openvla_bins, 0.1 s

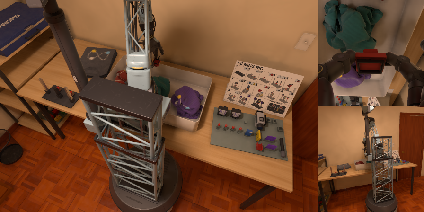R -35 -306 1398, 14 62 77, 31 -77 56, 49, tips 0 -38 175, 30 95 176, 0 34 177, -30 94 176. Base. Camera 1181, 0 -61 -79

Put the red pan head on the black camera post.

101 124 130 127 130 128 58 128 128 128 128 128 128 128 128 128 128 128 128 128 128 128
